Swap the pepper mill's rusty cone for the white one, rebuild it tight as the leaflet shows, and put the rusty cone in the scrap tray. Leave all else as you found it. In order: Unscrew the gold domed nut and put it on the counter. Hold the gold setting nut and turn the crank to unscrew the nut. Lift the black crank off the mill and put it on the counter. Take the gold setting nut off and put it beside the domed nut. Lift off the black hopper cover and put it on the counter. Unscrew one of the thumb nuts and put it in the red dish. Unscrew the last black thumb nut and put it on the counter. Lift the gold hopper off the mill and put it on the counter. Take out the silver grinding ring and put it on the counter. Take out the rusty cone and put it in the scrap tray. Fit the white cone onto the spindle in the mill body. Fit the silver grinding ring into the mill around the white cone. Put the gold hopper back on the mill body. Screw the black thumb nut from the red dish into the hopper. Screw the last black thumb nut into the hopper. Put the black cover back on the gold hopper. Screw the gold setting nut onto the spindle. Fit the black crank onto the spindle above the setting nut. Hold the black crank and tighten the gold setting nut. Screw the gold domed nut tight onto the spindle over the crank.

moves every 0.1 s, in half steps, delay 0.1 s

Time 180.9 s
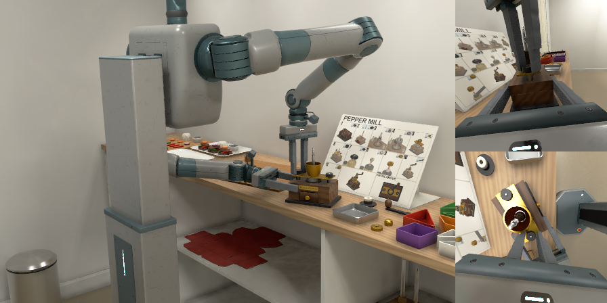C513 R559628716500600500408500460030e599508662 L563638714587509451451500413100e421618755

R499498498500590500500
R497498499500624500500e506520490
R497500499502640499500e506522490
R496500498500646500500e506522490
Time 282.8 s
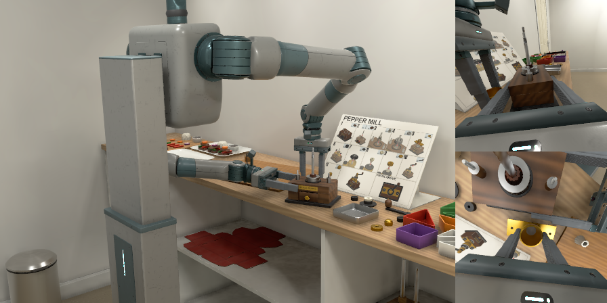C513 R575645740500600500412500547057e594530672 L563638714587509451451500413100e420618755

hold
hold
R501486497
R501462497
R501440497
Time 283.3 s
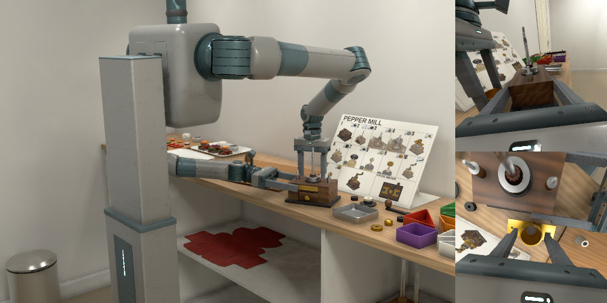C513 R575645739500600500412500547072e594530672 L563638714587508452451500413100e420618754

R500426496e510450490
R500432496e508452491
Le502502499
R499476498
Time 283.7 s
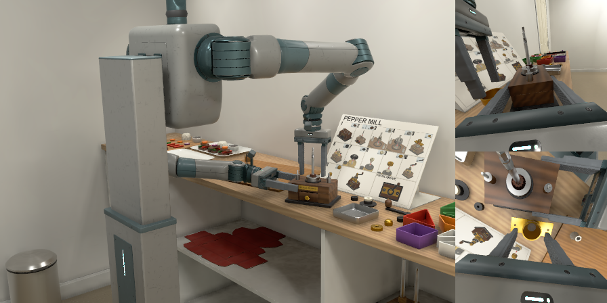C513 R575637739500600500412500547072e596523670 L563638714587508451451500413100e420618755

hold
L500500500
hold
hold
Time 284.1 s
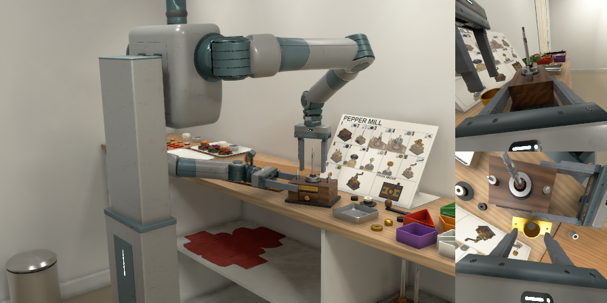C513 R575632739500600500412500547072e596520670 L563638714587508451451500413100e420618754

R504484482500500500503
R508470466500500500496
R513456454
R513452449
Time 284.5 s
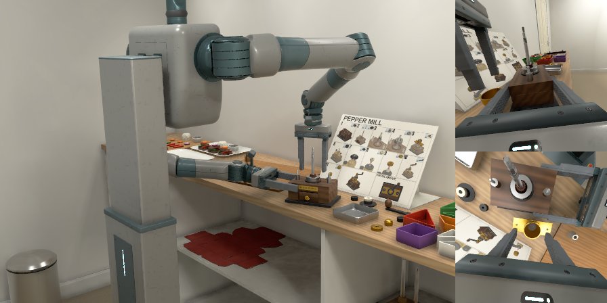C513 R575631737500600500412500547068e597519668 L563638714587508452451500413100e420618754

R514448448
R512450447
R504464447
R494482448500502500503
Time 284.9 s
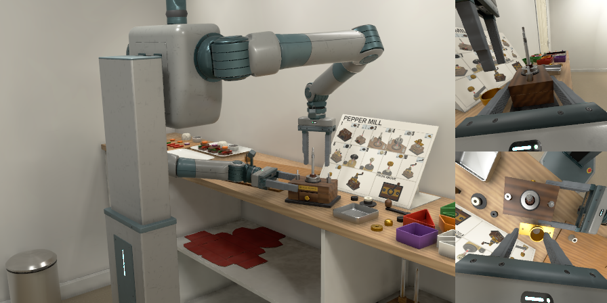C513 R578623730500600500412500547068e600513660 L563638714587508451451500413100e420618754

R484496447e510488469
R480502449500500500495
R479504447
R479506447
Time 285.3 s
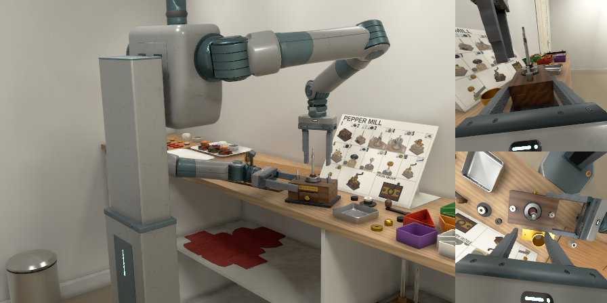C513 R577621723500600500412500548071e602510653 L563638714587508451451500413100e420618755

R480508452
R479512459
R481516462
R480516465
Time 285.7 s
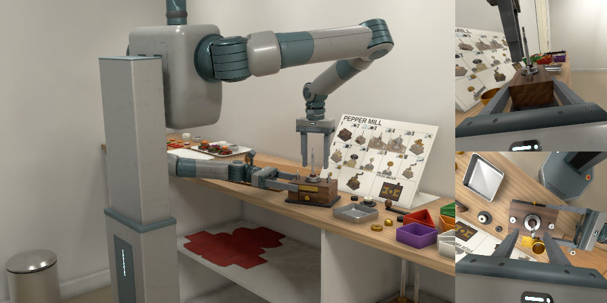C513 R573623714500600500412500547066e604510649 L563638714587509451451500413100e420618755

R485512474
hold
R496502493
hold
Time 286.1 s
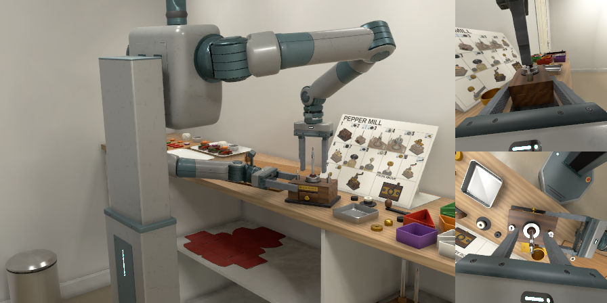C513 R571625710500600500412500548066e604512647 L563638714587508451451500413100e420618755

hold
hold
R499506498500500500497
R499512498500500500504
R497520499
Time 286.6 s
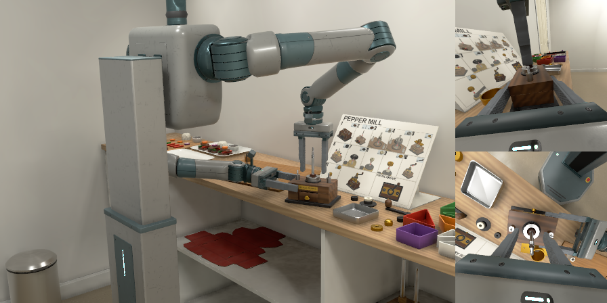C513 R571625710500600500412500548066e604512647 L563638714587508451451500413100e420618755

R497520499
R497520499
R496516498
R498514497
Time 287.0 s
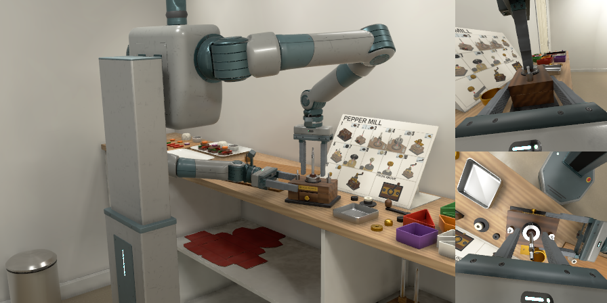C513 R571628710500600500412500547060e604514647 L563638714587508451451500413100e420618755

R499514498500500500497
R499514498
R499512498e498506508
R499508498
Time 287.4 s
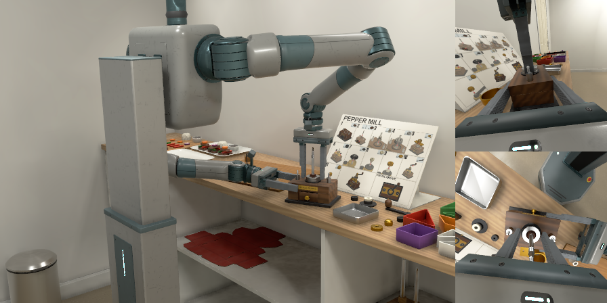C513 R571631710500600500412500547057e604516648 L563638714587508451451500413100e420618755

hold
hold
R497500499500500500477
hold
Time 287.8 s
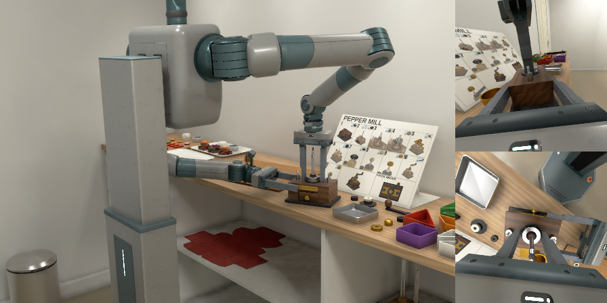C513 R571632709500600500412500547057e604516648 L563638714587508451451500413100e420618755

hold
hold
hold
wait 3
R500498500
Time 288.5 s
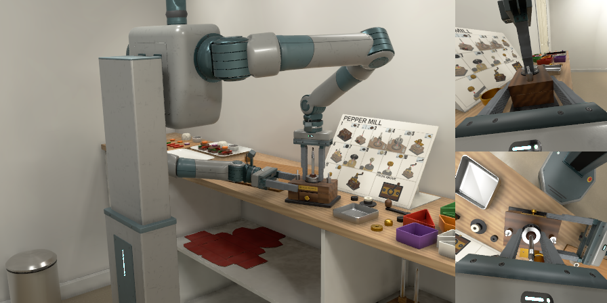C513 R571632709500600500412500547048e604516649 L563638714587508452451500413100e420618755

R500496500
R500494500
R497492499
R497490499
R496490498
R499486498
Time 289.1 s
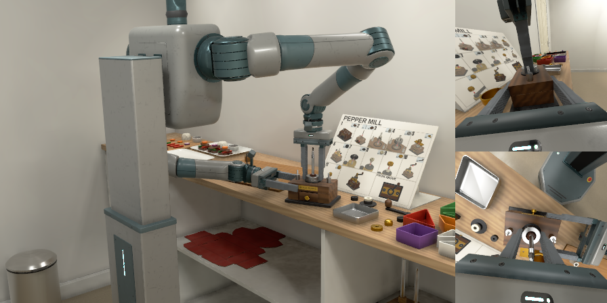C513 R571632710500600500412500547048e604516649 L563638714587508452451500413100e420618755

R499482498
R499478498
R499476498
R499474498
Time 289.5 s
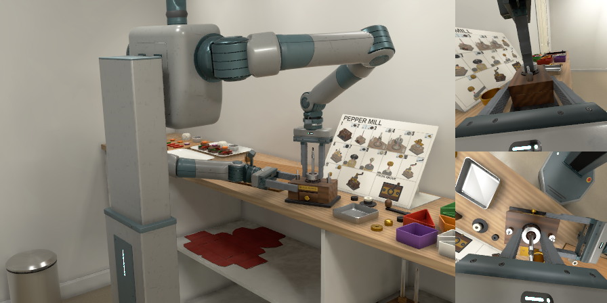C513 R570630710500600500412500547048e604514648 L563638714587508452451500413100e420618754

R499474498
R499474498
R497476499
R498482501
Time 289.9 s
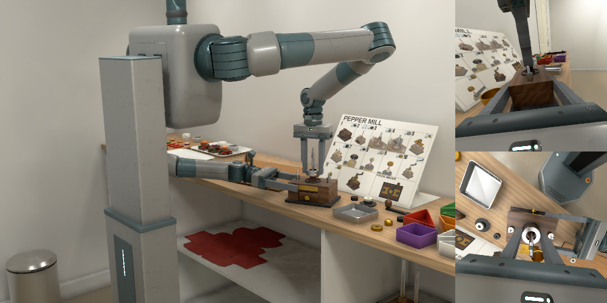C513 R571626709500600500412500547048e604512647 L563638714587508452451500413100e420618754

hold
hold
hold
hold
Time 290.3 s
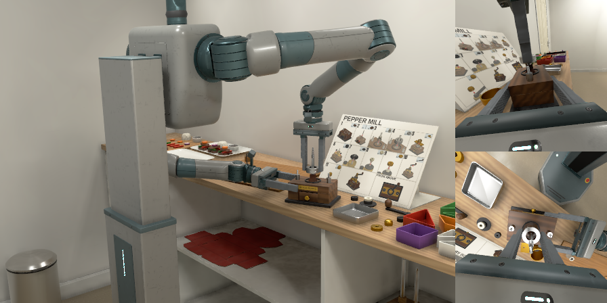C513 R570624710500600500412500547048e604511647 L563638714587508451451500413100e420618755

R499476498
R497454499
R498436501
R500428500e497450490
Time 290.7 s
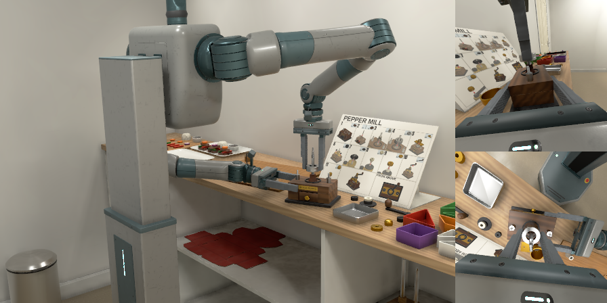C513 R570622710500600500412500548048e604509646 L563638714587508452451500413100e420618754

R500422500e496444489
R498414501
R497410499
R499414494500502500500
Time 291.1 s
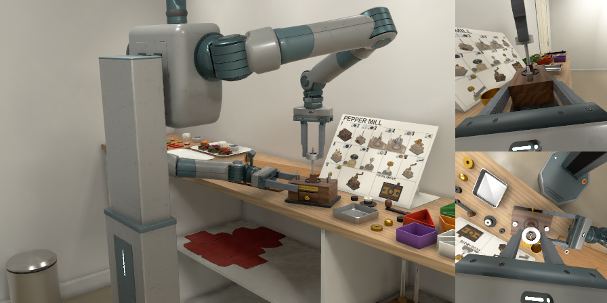C513 R571610710500600500412500547048e604501644 L563638714587508452451500413100e420618754

R502438478500514500500
R503468461500526500500
R504494447500538500500
R505506440500542500500e507498452
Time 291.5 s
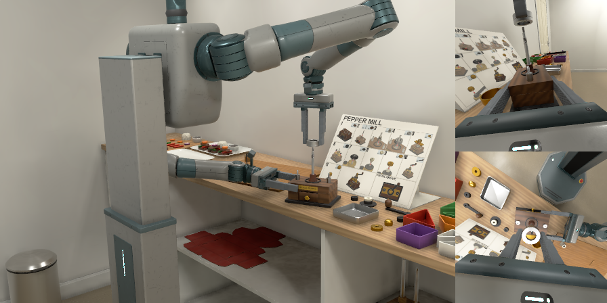C513 R571599708500600500415500552048e604494639 L563638714587508452451500413100e420618754

R505508440500544500500
R505510440500544500500
R505510440498544501500
R506508441498544501500
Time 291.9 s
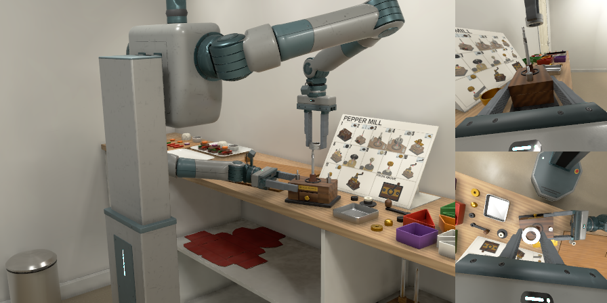C513 R572601698500600501429499571048e605494631 L563638714587508452451500413100e420618753

R506508441498544501500
R507508443499544498500
R506508441499544498500e506522437
R507510443499544498500e506536433
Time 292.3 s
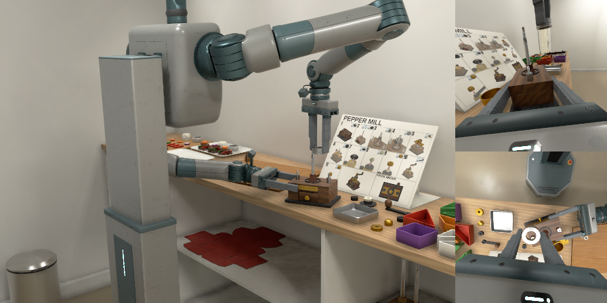C513 R573603689500600500448500585048e606496622 L563638714587508451451500413100e420618753

R504520450500544500500
R505532456500544500500
R503542464500544500500
R505546468500544500500
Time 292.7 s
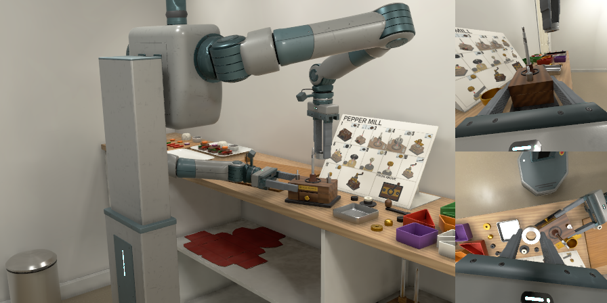C513 R574605681500600500470500595048e607502612 L563638714587508452452500413100e420619755

R503548469500544500500
R502552471500544500500
R501560477500544500500
R499570487500544500500
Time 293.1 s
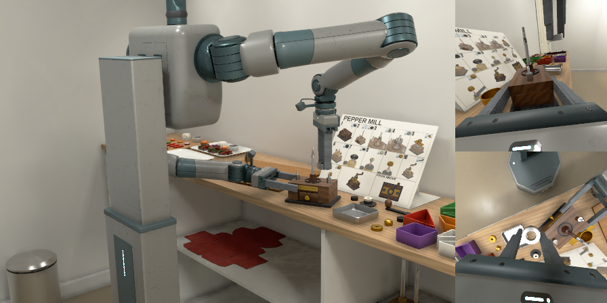C513 R575613676500600500494500600048e607508608 L563638714587508452452500413100e420618755

R498578492500544500500
R496582498500544500500
R496584500500544500500e502560520
R497584502500544500500
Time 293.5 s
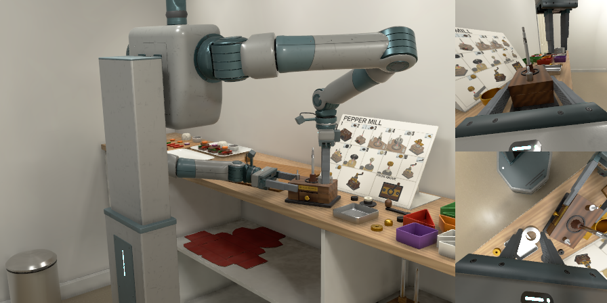C513 R575625675500600500518500598048e608517608 L563638714587508452452500412100e420619754

R498582501499544498500
R498578501499542498500
R498564501502530499500
R497552502
